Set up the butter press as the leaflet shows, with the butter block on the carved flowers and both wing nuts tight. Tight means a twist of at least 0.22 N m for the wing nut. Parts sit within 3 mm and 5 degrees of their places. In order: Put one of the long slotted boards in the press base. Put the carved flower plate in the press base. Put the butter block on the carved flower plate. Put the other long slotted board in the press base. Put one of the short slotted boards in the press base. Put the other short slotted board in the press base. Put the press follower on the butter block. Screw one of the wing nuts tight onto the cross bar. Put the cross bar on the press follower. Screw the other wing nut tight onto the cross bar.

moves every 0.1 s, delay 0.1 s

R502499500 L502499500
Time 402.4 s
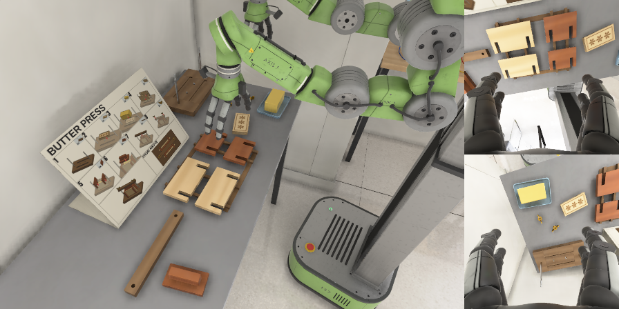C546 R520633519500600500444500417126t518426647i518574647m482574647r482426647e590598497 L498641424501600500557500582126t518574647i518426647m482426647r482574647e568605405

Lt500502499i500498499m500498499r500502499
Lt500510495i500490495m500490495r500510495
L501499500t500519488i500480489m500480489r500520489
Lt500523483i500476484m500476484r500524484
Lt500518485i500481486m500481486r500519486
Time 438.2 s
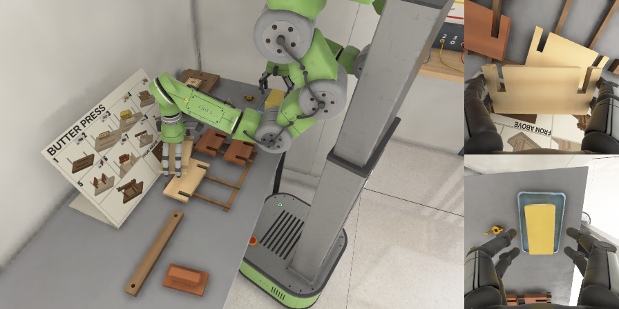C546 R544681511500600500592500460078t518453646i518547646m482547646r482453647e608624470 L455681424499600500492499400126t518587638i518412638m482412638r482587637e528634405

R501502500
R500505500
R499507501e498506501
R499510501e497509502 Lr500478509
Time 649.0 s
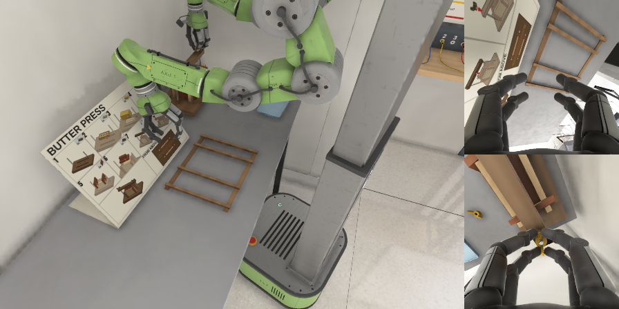C546 R465658560500600500432500574006t518487645i518508645m482512645r482491645e530604519 L451660428526596489597474497046t518530646i518469647m482469646r482531646e508605412

Rm500508501
R502500499t500496501i500508501r500491501
Rm500502500
hold
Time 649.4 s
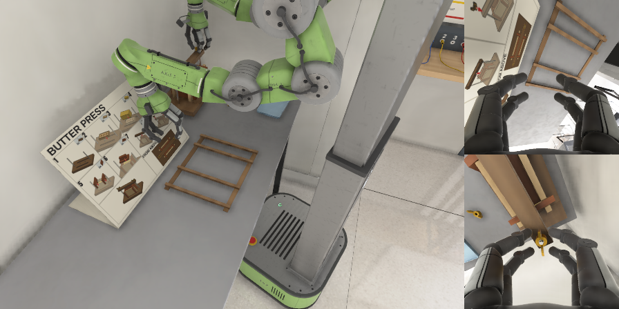C546 R465659560500600500433500574025t518479647i518520646m482520646r482478646e530604519 L452660428526596489597474497046t518530646i518469647m482469646r482531646e508605412

hold
R501498499i500501500r500501500
R501496499
R502493499
R502491499
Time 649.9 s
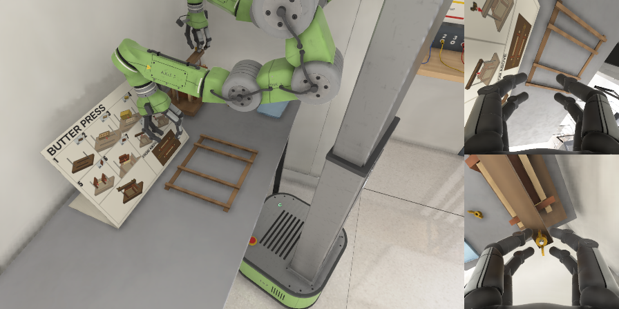C546 R465657560500600500433500574026t518479647i518521646m482521646r482479646e530604519 L451660428526596489597474497046t518530646i518469647m482469646r482531646e508605412

R502489500
R501487500
R502487499500498500500
R503488498500496500500
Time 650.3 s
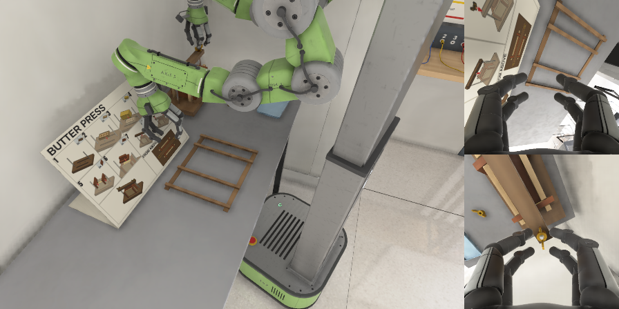C546 R465652560500600500432500573026t518479647i518521646m482521646r482479646e530603519 L452660428526596489597474497046t518530646i518469647m482469646r482531646e508605412

R504490497500493500500
R505492496500490500500
R507496495500486500500
R508498494500483500500
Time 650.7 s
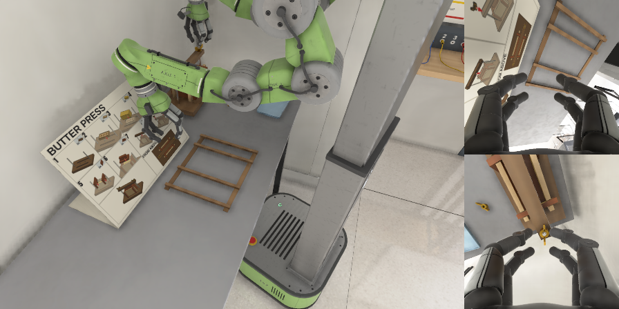C546 R467650558499600500422499562026t518479647i518521646m482521646r482479646e531604518 L451660428526596489597474497046t518530646i518469647m482469646r482531646e508605412

R508499493500481500500
R508500493500480499500
R509500493500480499500
R509499493500481500500
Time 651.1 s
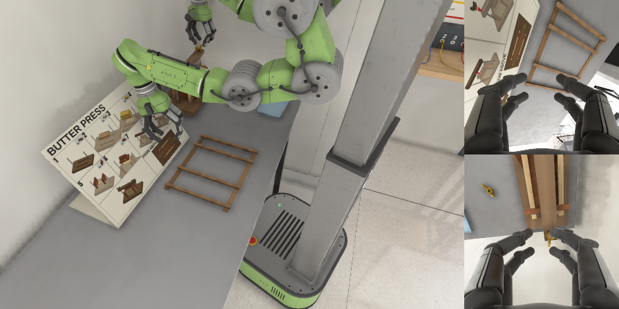C546 R469650556500600500407500537026t518479647i518521646m482521646r482479646e534606516 L452660428526596489597474497046t518530646i518469647m482469646r482531646e508605412

R509498493499481500500
R509498493499480500500
R509499493500480500500
R509500493500481499500
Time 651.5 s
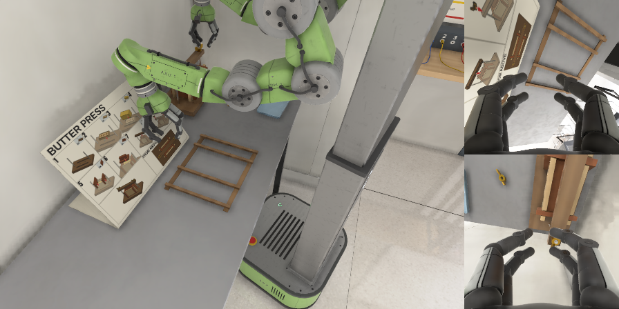C546 R472649553499600500400499509026t518479647i518521646m482521646r482479646e537608514 L452660428526596489597474497046t518530646i518469647m482469646r482531646e508605412

R508500493500481499500
R508501492500481500500
R508502492500480500500
R509503491500480500500
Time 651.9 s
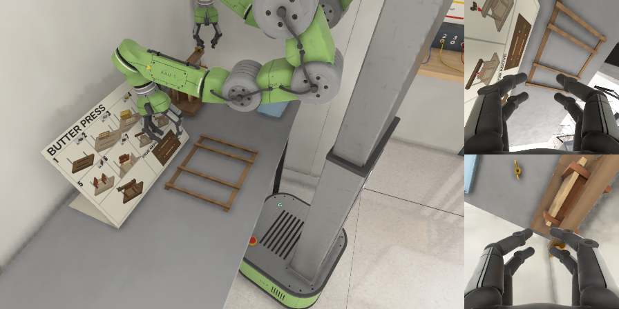C546 R475650550500600500402500480026t518479647i518521646m482521646r482479646e540610511 L451660428526596489597474497046t518530646i518469647m482469646r482531646e508605412

R509504490500481500500
R510506490500481499500
R510506490500481499500
R510506490500481500500
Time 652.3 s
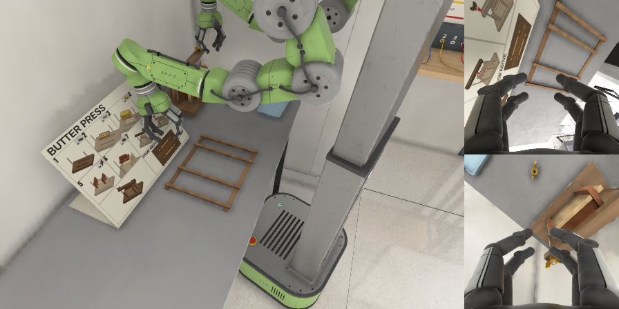C546 R479652545500600500412500453026t518479647i518521646m482521646r482479646e544612508 L452660428526596489597474497046t518530646i518469647m482469646r482531646e508605412

R509506490500480500500
R509507489500480500500
R509507489499481500500
R509507489499481500500
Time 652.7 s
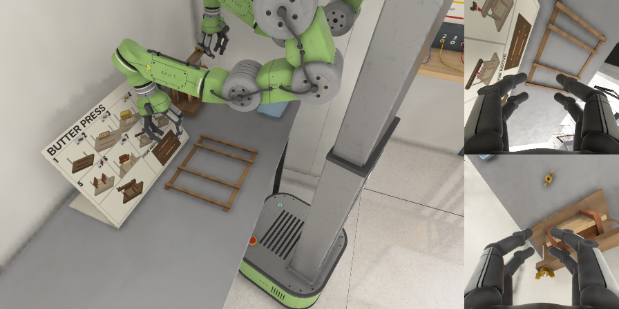C546 R482655541500600500429500430026t518479647i518521646m482521646r482479646e548614505 L452660428526596489597474497046t518530646i518469647m482469646r482531646e508605412

R509506489500480500500
R509506490500481500500
R505504494500489500500
hold
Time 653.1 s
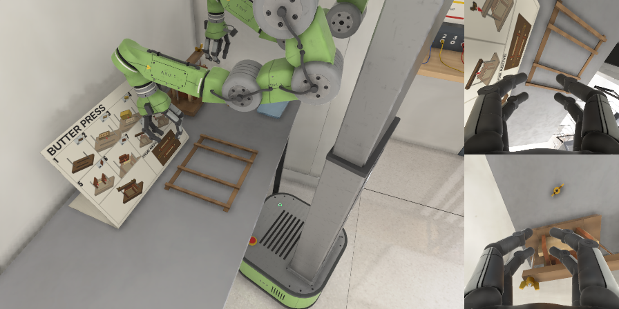C546 R485658537500600500448500415026t518479647i518521646m482521646r482479646e552616502 L452660428526596489597474497046t518530646i518469647m482469646r482531646e508605412

R501499500
R501499500500500500500
R502500499500498500500
R505502495500492500500
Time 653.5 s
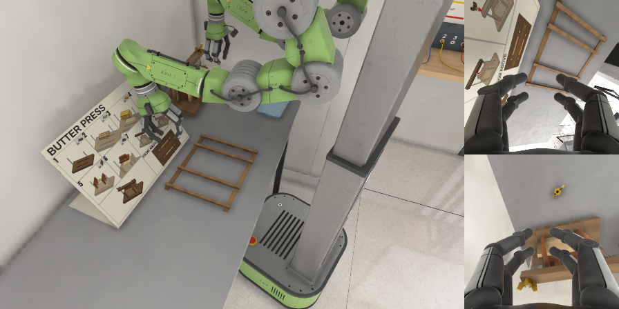C546 R485658536500600500449500414026t518479647i518521646m482521646r482479646e552616502 L451660428526596489597474497046t518530646i518469647m482469646r482531646e508605412

R508505492500485500500
R509506490500481500500
R508507490500480500500
R506507491500480500500
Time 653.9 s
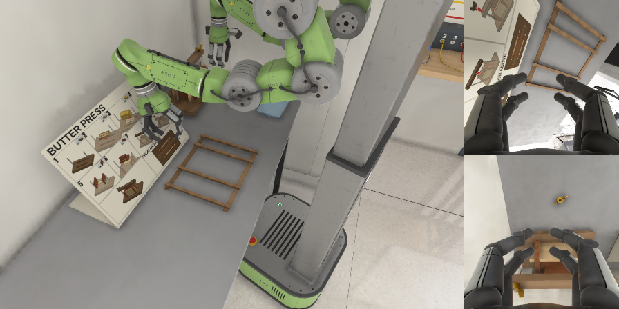C546 R488661533500600500472500404026t518479647i518521646m482521646r482479646e555618499 L452660428526596489597474497046t518530646i518469647m482469646r482531646e508605412

R506508492500481500500
R506508492500481500500
R506508492500481500500
R505507491500480500500
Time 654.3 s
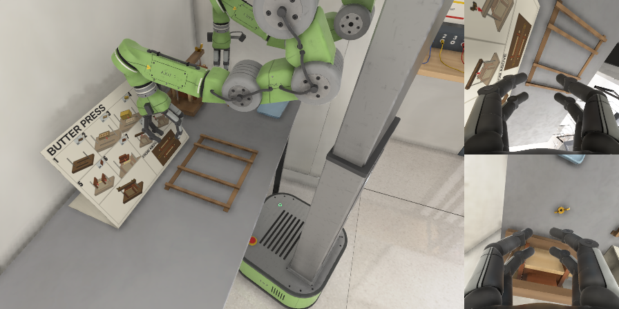C546 R490664529500600500501500400026t518479647i518521646m482521646r482479646e559619497 L451660428526596489597474497046t518530646i518469647m482469646r482531646e508605412

R505507491500480500500
R506507492500480500500
R506508492500481500500
R506508492500481500500
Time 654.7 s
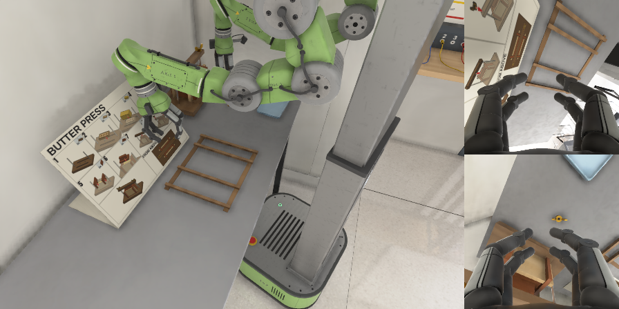C546 R492667525501600500530500405026t518479647i518521646m482521646r482479646e561620495 L452660428526596489597474497046t518530646i518469647m482469646r482531646e508605412

R506508492500481500500
R505507492500481500500
R505507492500480500500
R505507493500480500500
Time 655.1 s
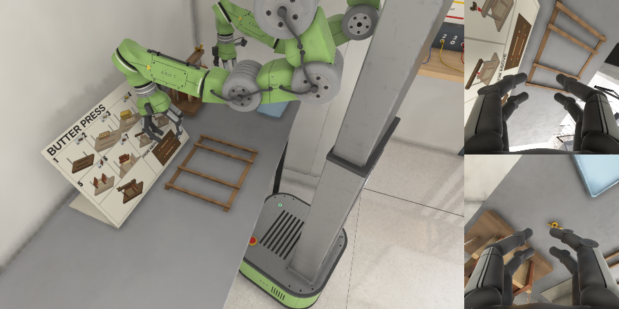C546 R494671522501600500556500417026t518479647i518521646m482521646r482479646e564621493 L452660428526596489597474497046t518530646i518469647m482469646r482531646e508605412

R505509493500480500500
R504509494500481500500
R503510495500481500500
R503510495500481501500
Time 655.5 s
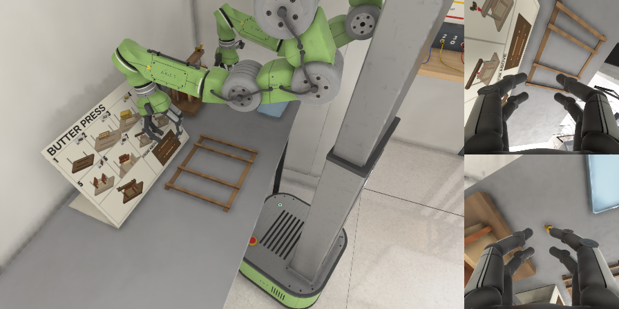C546 R495675519501600501577500436026t518479647i518521646m482521646r482479646e566622492 L452660428526596489597474497046t518530646i518469647m482469646r482531646e508605412

R504511496500480501500
R504510496500480500500
R503510495500481500500
R503510495500481500500
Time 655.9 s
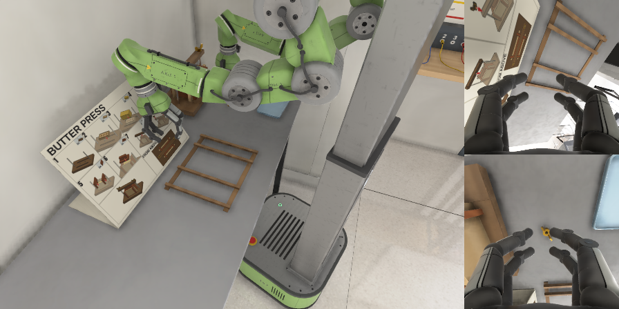C546 R496680517501600501592500461026t518479647i518521646m482521646r482479646e568623491 L452660428526596489597474497046t518530646i518469647m482469646r482531646e508605412

R503510496500481500500
R503510496500480500500
R503510495500480500500
R503510495500481501500
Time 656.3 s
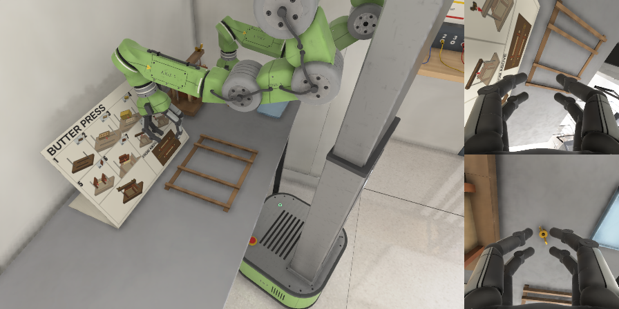C546 R497684516501600501599499490026t518479647i518521646m482521646r482479646e569623490 L452660428526596489597474497046t518530646i518469647m482469646r482531646e508605412

R503509496500482501500
R503508496500484500500
R503506497500487500500
R502504498500492500500
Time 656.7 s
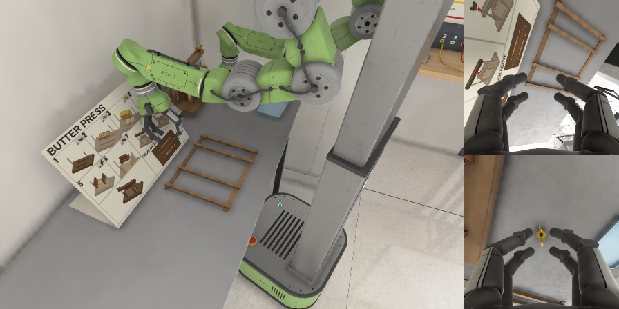C546 R498688514501600501599499513026t518479647i518521646m482521646r482479646e571624489 L452660428526596489597474497046t518530646i518469647m482469646r482531646e508605412

R502502499500495500500
hold
hold
hold
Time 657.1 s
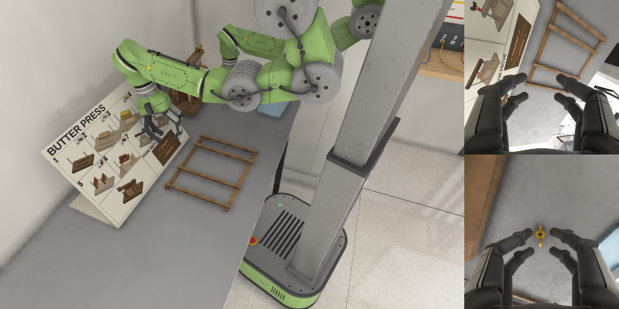C546 R498689514501600501598499518026t518479647i518521646m482521646r482479646e571624489 L452660428526596489597474497046t518530646i518469647m482469646r482531646e508605412

R501504500t500504500i500496500m500496500r500504500
R500508500t500508497i500490497m500490497r500510497
R500511500499501501500t500502500i500499500m500499500r500501500
R499510500t500504499i500495499m500495499r500506499
R500509499t500511496i500485494m500485494r500515494
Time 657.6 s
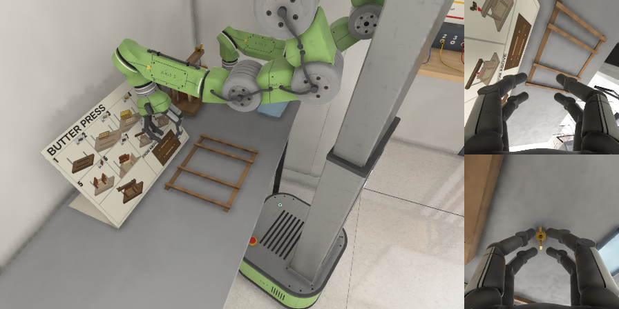C546 R498692514500600500599500517016t518484646i518516645m482516645r482484645e571625490 L452660428526596489597474497046t518530646i518469647m482469646r482531646e508605412

R501507500t500502500i500497500m500497500r500503500
R502505500t500495502i500505502m500505502r500494502
R502504500t500492503i500510504m500510504r500490504
R500502500m500506502
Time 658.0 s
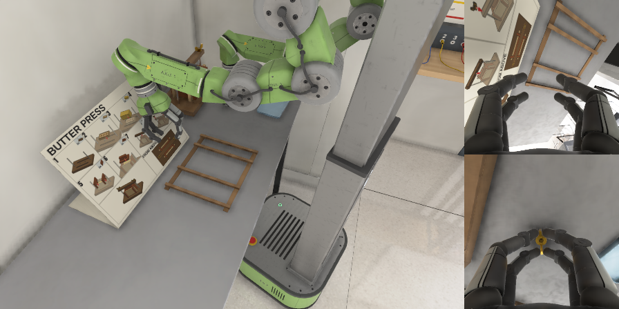C546 R498695514500600500599500517012t518485646i518513645m482513645r482487645e571626490 L452660428526596489597474497046t518530646i518469647m482469646r482531646e508605412

Rt500499500i500503501r500498501
hold
hold
Rt500505500i500495500m500495500r500506500
hold
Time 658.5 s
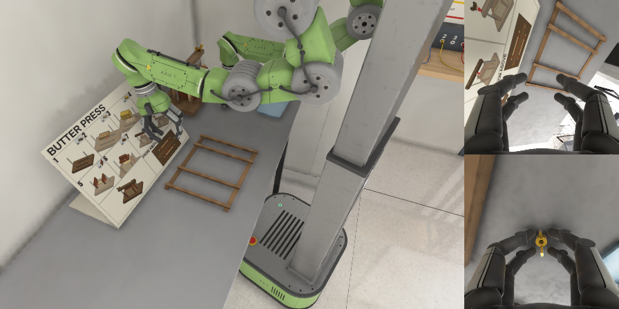C546 R498696514500600500599500517018t518483646i518517647m482517647r482483647e570626490 L451660428526596489597474497046t518530646i518469647m482469646r482531646e508605412

Ri500495500m500495500r500506499
Rt500505500i500495500m500495500r500506499
Ri500495500m500495500r500506500
Rt500505500i500495500m500495500
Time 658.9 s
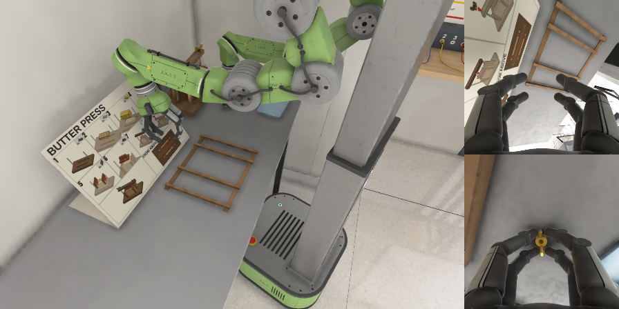C546 R498696514500600500599500517006t518490646i518511647m482511647r482490646e570626490 L452660428526596489597474497046t518530646i518469647m482469646r482531646e508605412

Rt500505500i500495500m500494500r500505500
Rt500505498i500492496m500491496r500509496
Rt500516491i500475485m500474485r500526485
Rt500527482i500461471m500461471r500539470
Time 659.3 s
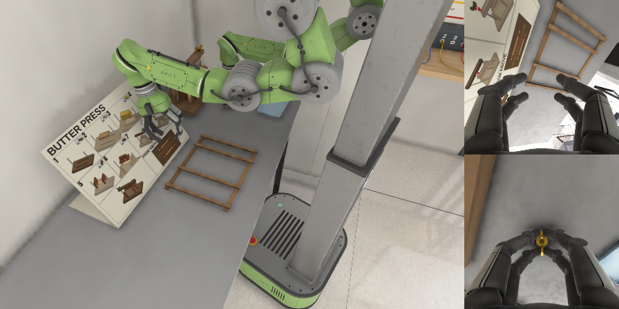C546 R498696514500600500599500517000t518493646i518508646m482508647r482493647e570626490 L452660428526596489597474497046t518530646i518469647m482469646r482531646e508605412

Rt500530479i500459467m500458466r500542465
Rt500529480i500459468m500459467r500542466
Rt500528481r500541468
hold
Rm500459468
R501499499
R501498499
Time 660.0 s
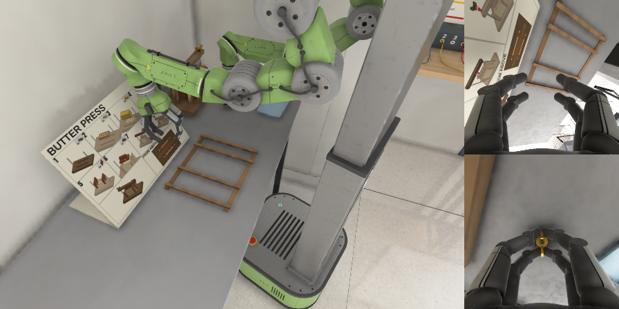C546 R498696514500600500599500517000t518494645i518507646m482507646r482494646e570626490 L452660428526596489597474497046t518530646i518469647m482469646r482531646e508605412

R501495500
R501493500
R501490500500499500500
R501487499500498500500
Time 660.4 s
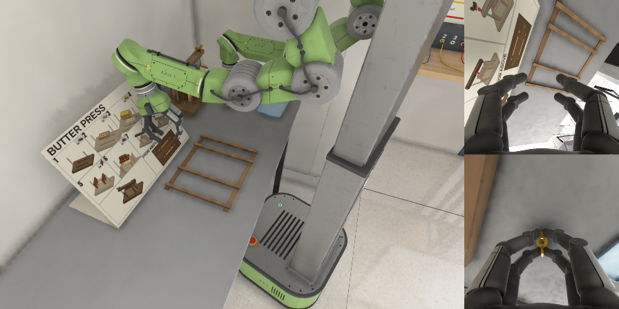C546 R498693514500600500598500518000t518494645i518507646m482507646r482494646e571625489 L452660428526596489597474497046t518530646i518469647m482469646r482531646e508605412

R499483499500496500500
R496480499500493500500
R494477499500489500500
R493474498500485499500
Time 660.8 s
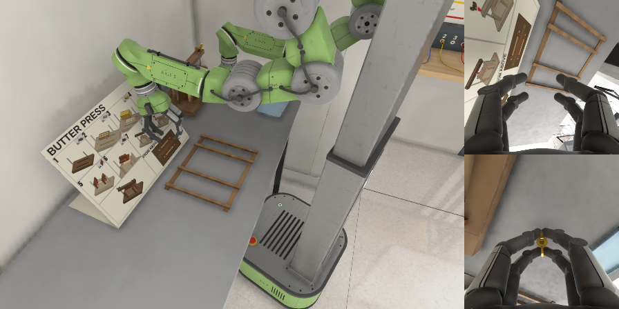C546 R496685513499600500596501527000t518494645i518507646m482507646r482494646e569623490 L452660428526596489597474497046t518530646i518469647m482469646r482531646e508605412

R492471498501483499500
R492471499500483500500
R491472498500482500500
R490473498500482500500
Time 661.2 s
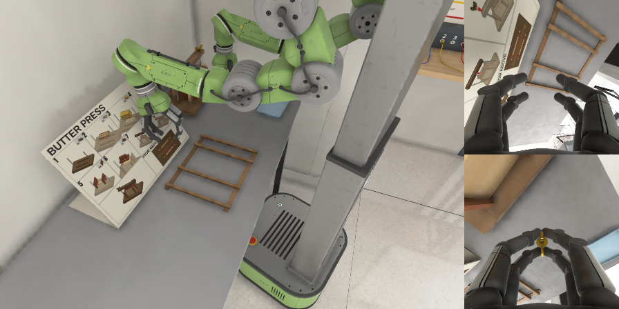C546 R492673513500600500586500551000t518494645i518507646m482507646r482494646e565618491 L451660428526596489597474497046t518530646i518469647m482469646r482531646e508605412

R488475498500482500500
R486477498500482499500
R485478497500482499500
R485479497500482500500
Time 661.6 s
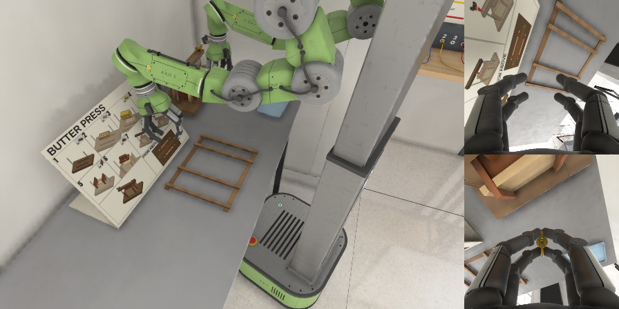C546 R486663512500600501569499572000t518494645i518507646m482507646r482494646e559612492 L452660428526596489597474497046t518530646i518469647m482469646r482531646e508605412

R486480497500482500500
R486480497500482500500
R485482497500482501500
R483484497499482501500
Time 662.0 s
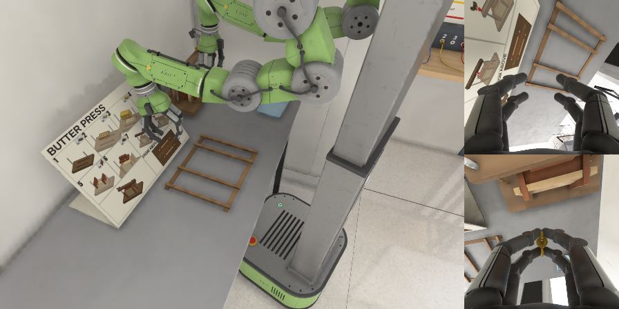C546 R480655511500600501548499588000t518494645i518507646m482507646r482494646e553607493 L451660428526596489597474497046t518530646i518469647m482469646r482531646e508605412

R480487497500482500500
R479490497500482500500
R478493497500482500500
R478496498500482501500
